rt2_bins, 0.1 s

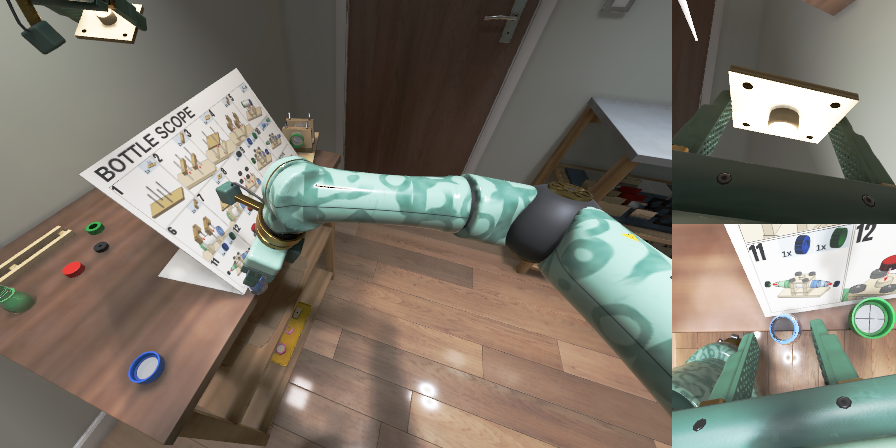R 455 158 835, 5 47 -88, 100 -10 0, 47. L 720 401 1140, 83 9 -55, -5 100 8, 85. Base. Head 3 48. Camera 215 4 1220, 67 3 -74, 5 -100 0

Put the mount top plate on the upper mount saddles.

0 128 131 124 128 128 128 147 128 128 128 128 128 128 81 128 128 128 128 128
